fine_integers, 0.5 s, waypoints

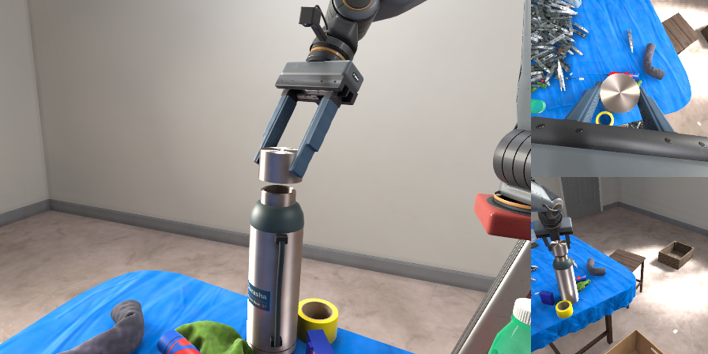R 509 377 315, 25 48 -84, 88 -47 0, 66. Camera 351 898 428, 32 -92 -24, -94 -33 4
50885,37681,31490,-23714,-14230,-6884,6587

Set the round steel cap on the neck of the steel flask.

50909,37807,30288,-23528,-14124,-7194,5637
